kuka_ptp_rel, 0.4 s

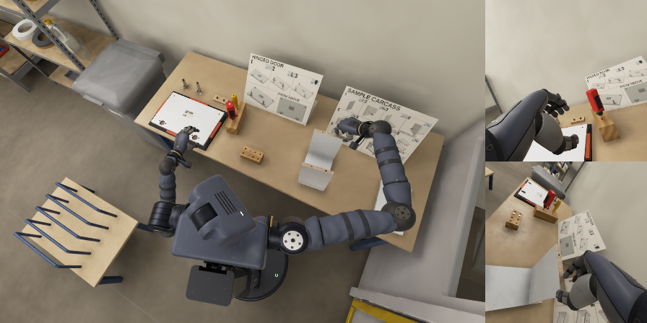R joints 114 75 -115 86 122 -57 -45, 543 -415 266, 6 2 -100, 69 72 5, 14, tips 15 26 125, 15 66 125, 7 44 74, -10 40 66, -22 39 60. L joints -5 20 16 137 38 -56 9, 492 263 243, 61 -31 -73, -78 -4 -63, 50, tips 15 -14 124, 21 -79 125, 4 -79 126, -13 -79 122, -28 -81 109. Torso joints 722. Base. Camera -47 -170 1282, 38 16 -91, 15 -98 -11

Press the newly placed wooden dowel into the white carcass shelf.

R: PTP_REL {A1 1.25, A2 0.15, A3 0.84, A4 0.25, A5 -0.66, A6 -1.71, A7 1.21}
R: GRIP(19.2)
R: SET_index({index_x -0.7, index_y 2.6, index_z 0.6})
L: PTP_REL {A1 -0.24, A2 0.09, A3 0.28, A4 0.11, A5 0.31, A6 0.12, A7 -0.06}
L: GRIP(50.3)
